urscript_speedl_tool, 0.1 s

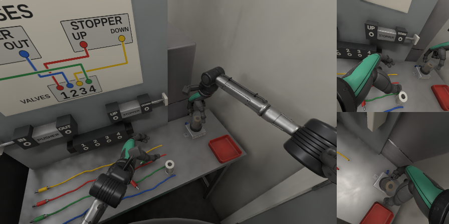R 132 524 460, 18 91 -36, -42 40 81, 72, tips 15 3 124, 24 90 125, 6 90 125, -10 40 66, -22 39 59. L -62 490 283, 63 65 43, 56 0 -83, 66, tips 15 -6 124, 24 -88 126, 6 -87 125, -10 -40 66, -22 -39 59. Base. Head -2 47. Camera 640, 0 73 68, 100 0 0

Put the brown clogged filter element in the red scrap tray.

speedl(in_tool([-0.013, 0.004, -0.001, -0.01, 0.90, 2.00]), a=5) # right
rq_move(64) # right
set_thumb([0.000, 0.000, 0.000]) # right
set_index([0.000, 0.000, 0.000]) # right
set_middle([0.000, 0.000, 0.000]) # right
set_ring([0.000, 0.000, 0.000]) # right
set_little([0.000, 0.000, 0.000]) # right
speedl(in_tool([0.000, 0.000, 0.000, 0.00, 0.00, 0.00]), a=5) # left
rq_move(80) # left
set_thumb([0.000, 0.000, 0.000]) # left
set_index([0.000, 0.000, 0.000]) # left
set_middle([0.000, 0.000, 0.000]) # left
set_ring([0.000, 0.000, 0.000]) # left
set_little([0.000, 0.000, 0.000]) # left
set_base([0.000, 0.000, 0.00])
set_head([0.00, 0.00])
